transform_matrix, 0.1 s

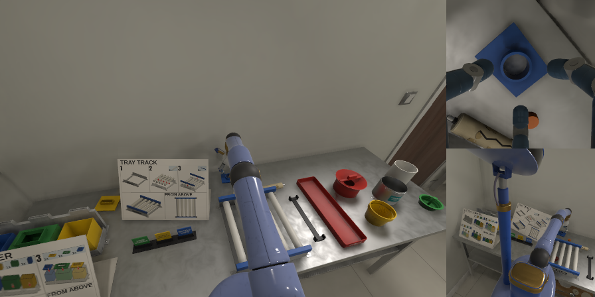R 758 -78 82, 22 0 -98, 25 -97 6, 60, tips 0 -38 147, 33 19 146, -33 19 147. Base. Camera 25 131 828, 77 -18 -61, -23 -97 0
matrix: 0.944 0.248 0.218 0.758 0.254 -0.967 -0.002 -0.078 0.210 0.057 -0.976 0.082; gripper: 0.060; thumb: 0.000 -0.038 0.147; index: 0.033 0.019 0.146; middle: -0.033 0.019 0.147
base: 0.000 0.000 0.000

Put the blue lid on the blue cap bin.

matrix: 0.942 0.246 0.227 0.760 0.254 -0.967 -0.003 -0.077 0.219 0.060 -0.974 0.073; middle: -0.033 0.019 0.146
